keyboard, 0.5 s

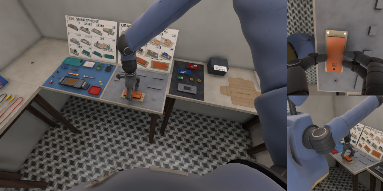R -73 693 513, -1 100 0, 25 0 97, 40, tips 0 -32 159, 15 30 160, -15 30 160. Base. Head -4 54. Camera 1535, 0 81 58, 100 0 0

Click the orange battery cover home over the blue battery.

> f8 x15
